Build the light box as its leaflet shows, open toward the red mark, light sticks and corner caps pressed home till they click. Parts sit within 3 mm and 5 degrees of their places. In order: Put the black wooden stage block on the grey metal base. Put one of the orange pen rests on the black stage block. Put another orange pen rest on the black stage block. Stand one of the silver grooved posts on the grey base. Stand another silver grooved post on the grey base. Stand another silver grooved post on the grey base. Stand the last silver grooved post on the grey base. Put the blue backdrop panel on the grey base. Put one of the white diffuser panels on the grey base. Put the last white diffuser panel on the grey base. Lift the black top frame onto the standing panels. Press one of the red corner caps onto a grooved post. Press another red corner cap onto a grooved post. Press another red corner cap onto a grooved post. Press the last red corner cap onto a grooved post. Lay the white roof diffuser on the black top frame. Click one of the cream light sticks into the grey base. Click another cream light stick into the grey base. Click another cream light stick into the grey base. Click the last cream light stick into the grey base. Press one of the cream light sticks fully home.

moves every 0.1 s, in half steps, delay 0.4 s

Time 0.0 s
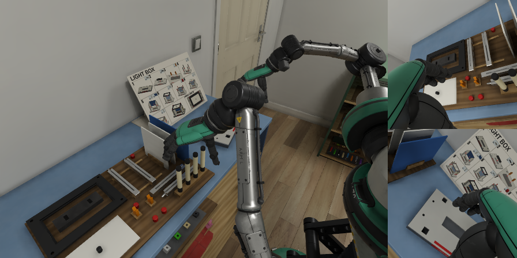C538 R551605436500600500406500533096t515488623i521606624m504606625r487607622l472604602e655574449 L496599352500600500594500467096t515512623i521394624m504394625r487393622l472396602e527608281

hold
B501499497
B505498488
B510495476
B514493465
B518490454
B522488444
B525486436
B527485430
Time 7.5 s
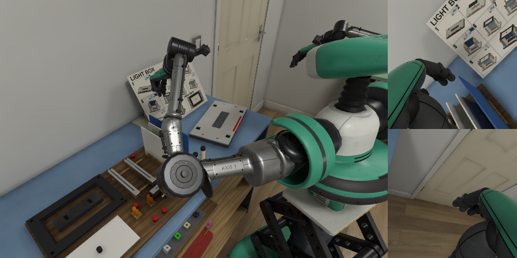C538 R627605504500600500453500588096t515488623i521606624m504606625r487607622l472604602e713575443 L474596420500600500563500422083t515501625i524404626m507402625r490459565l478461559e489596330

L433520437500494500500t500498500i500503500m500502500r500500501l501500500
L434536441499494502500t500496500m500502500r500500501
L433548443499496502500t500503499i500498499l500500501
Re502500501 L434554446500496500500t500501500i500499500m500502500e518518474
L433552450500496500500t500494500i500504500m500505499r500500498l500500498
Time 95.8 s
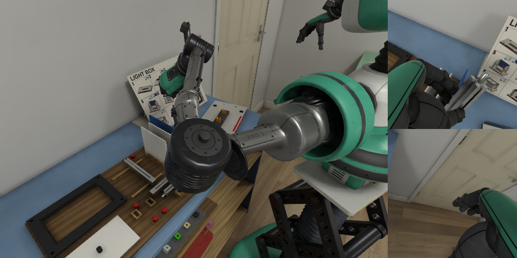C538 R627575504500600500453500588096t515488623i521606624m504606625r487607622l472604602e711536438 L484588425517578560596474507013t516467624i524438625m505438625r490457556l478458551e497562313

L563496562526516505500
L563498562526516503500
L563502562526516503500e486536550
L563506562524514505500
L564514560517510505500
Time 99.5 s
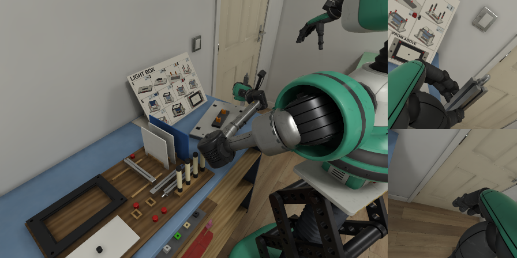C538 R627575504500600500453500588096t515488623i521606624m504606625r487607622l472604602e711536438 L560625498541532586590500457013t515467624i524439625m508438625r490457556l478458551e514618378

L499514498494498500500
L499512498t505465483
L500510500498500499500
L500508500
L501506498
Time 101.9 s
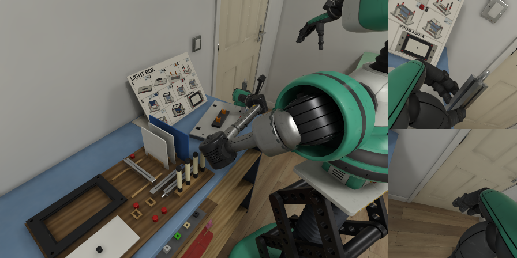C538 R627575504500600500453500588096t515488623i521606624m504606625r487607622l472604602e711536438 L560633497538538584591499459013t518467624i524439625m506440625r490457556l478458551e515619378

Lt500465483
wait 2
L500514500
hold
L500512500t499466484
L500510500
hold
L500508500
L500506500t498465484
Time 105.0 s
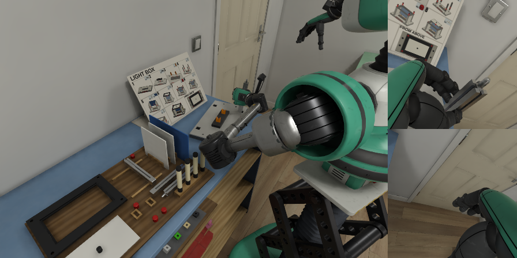C538 R627575504500600500453500588096t515488623i521606624m504606625r487607622l472604602e711536438 L560632497538538584591499459013t511466624i524440625m505437626r490457556l478458551e515619379

L500496500t506476491i498511496m501514494
L500492500t505479493i498509497m500513495
L500492500t505481493i499508497m499511495
L500492500t505482494i499508497
L500494500t504483494i499508497
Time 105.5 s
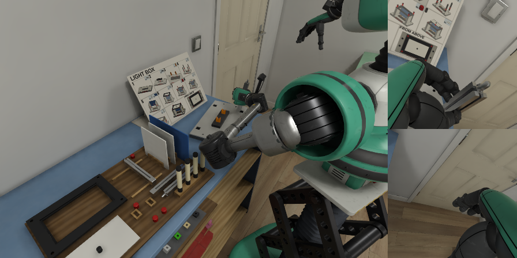C538 R627575504500600500453500588096t515488623i521606624m504606625r487607622l472604602e711536438 L560631497538538584591499459013t511466624i524440625m506436626r490457556l478458551e515619379

L501494498t503484495i498507497m500510496
L501494498m500509496
Lt503485496i499507498m500508497
hold
hold
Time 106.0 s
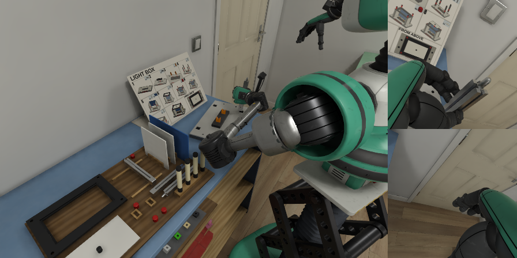C538 R627575504500600500453500588096t515488623i521606624m504606625r487607622l472604602e711536438 L560630498538538584591499459014t513468624i524440625m506437625r490457556l478458551e515619379

hold
hold
L500500500
L500500500499498498500
L500500500t503485495
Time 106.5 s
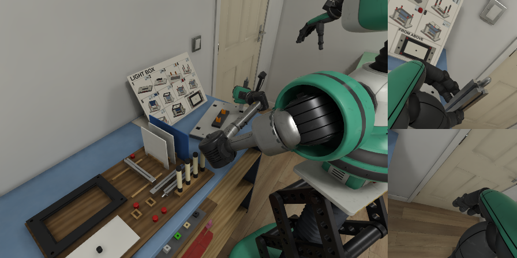C538 R627575504500600500453500588096t515488623i521606624m504606625r487607622l472604602e711536438 L560629497538538584591499459014t514468625i524439625m506437625r490457556l478458551e515619379

L500500500499500498500
L500500500499500498500
L498500499499498498500
hold
L500500500499500498500
L500500500499500498500
L500500500499498498500
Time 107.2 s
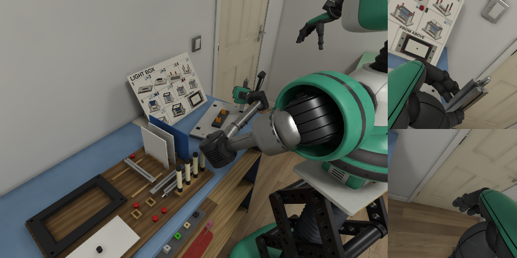C538 R627575504500600500453500588096t515488623i521606624m504606625r487607622l472604602e711536438 L560630498539539584591496460014t515468624i524439625m506438625r490457556l478458551e515619379

L500502500
hold
L500502500
L501502498
L501502498
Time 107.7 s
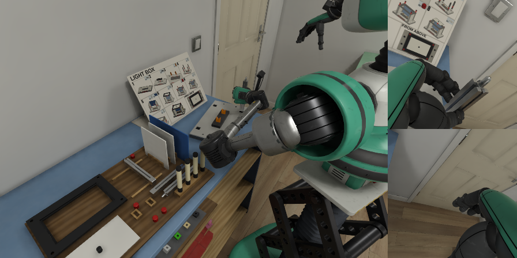C538 R627575504500600500453500588096t515488623i521606624m504606625r487607622l472604602e711536438 L560630498538539584592494461014t515468624i524439625m506438625r490457556l478458551e516619379

hold
L500500500498500499500
Lt504485495
hold
hold
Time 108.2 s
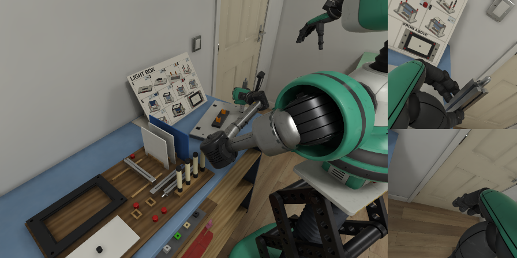C538 R627575504500600500453500588096t515488623i521606624m504606625r487607622l472604602e711536438 L560631498538539584592494461014t515468624i524439625m506438625r490457556l478458551e516619379

hold
hold
L500498500
hold
L499498502e495494505
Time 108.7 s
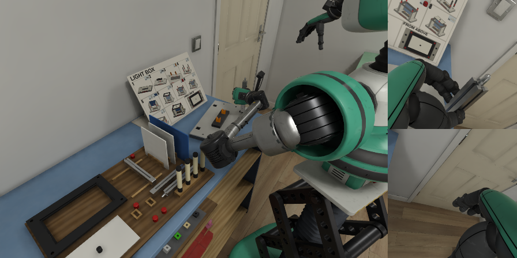C538 R627575504500600500453500588096t515488623i521606624m504606625r487607622l472604602e711536438 L560631498538540584592493461014t516468624i524439625m506438625r490457556l478458551e516619379

hold
L498500501
L498500501
hold
hold
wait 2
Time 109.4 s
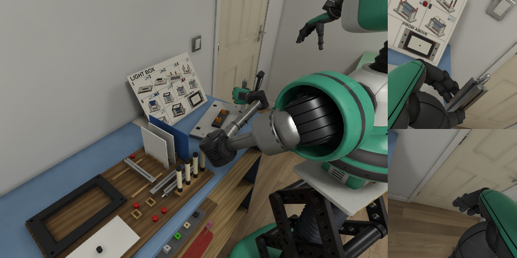C538 R627575504500600500453500588096t515488623i521606624m504606625r487607622l472604602e711536438 L560631498538539584592493461014t516468624i524439625m506438625r490457556l478458551e515618380

hold
hold
hold
Lt501485496i498508497m500506498
hold
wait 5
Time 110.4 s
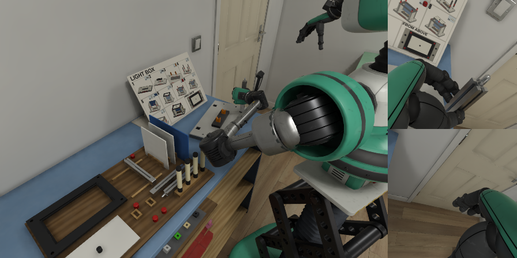C538 R627575504500600500453500588096t515488623i521606624m504606625r487607622l472604602e711536438 L559631498538540584592493461015t515468625i524439625m506438625r490457556l478458551e515618380

hold
Lt503485495m499507497
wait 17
Lt503482494i498509497m500508497
L500496500t503481494i498510497
hold
L501496498
Lt502482494
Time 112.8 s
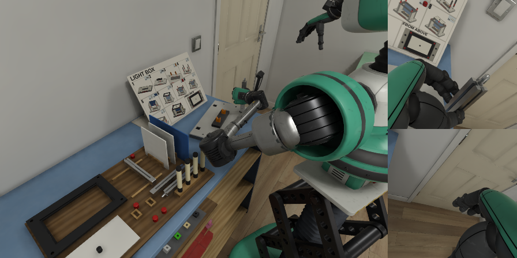C538 R627575504500600500453500588096t515488623i521606624m504606625r487607622l472604602e711536438 L559631498538540584592493461014t515468624i524439625m506438625r490457556l478458551e515618380

hold
Lt502483495i499509497
L500498500
Lt502484495m500507497
hold
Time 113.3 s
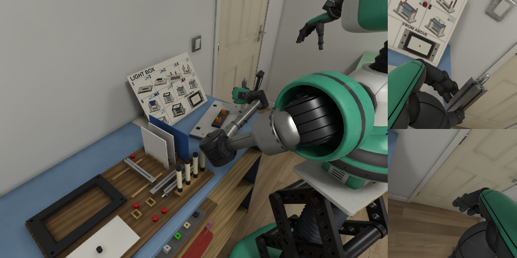C538 R627575504500600500453500588096t515488623i521606624m504606625r487607622l472604602e711536438 L559631498538540584592493461014t515468624i523439625m506438625r490457556l478458551e515618380

Lt502485495
Li499508497
hold
hold
Lt502483494i498508497
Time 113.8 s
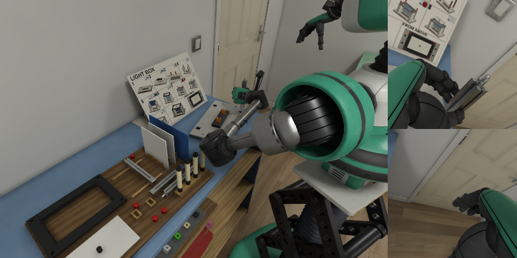C538 R627575504500600500453500588096t515488623i521606624m504606625r487607622l472604602e711536438 L559631498538540584592493461014t515468625i524439625m506438625r490457556l478458551e515618380

Lt503482494i498509497
Lt503481494m500508497
Lt503480494i499510497m500509497
Lt503480493
hold
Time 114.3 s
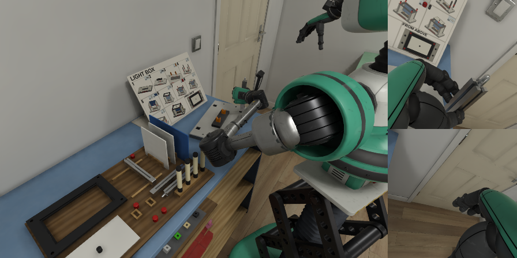C538 R627575504500600500453500588096t515488623i521606624m504606625r487607622l472604602e711536438 L559631498538540584592493461014t515468624i524439625m506438625r490457556l478458551e515618380

Lt502482494m499509496
Lt502484495i498509497m499508497
Lt502485495
Lm500507497
Lt502486495i498508497
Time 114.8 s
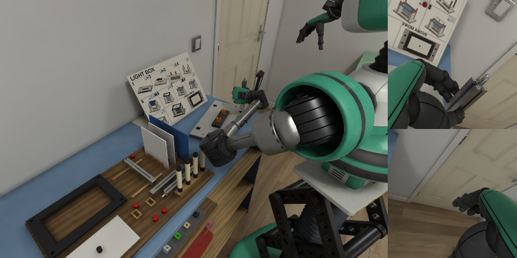C538 R627575504500600500453500588096t515488623i521606624m504606625r487607622l472604602e711536438 L559631498538540584592493461014t515467624i524439625m507438626r490457556l478458551e515618380

hold
Lt502484495
Lt503480494i499510497m500508497
Lt503478492i499511496m500510496
hold
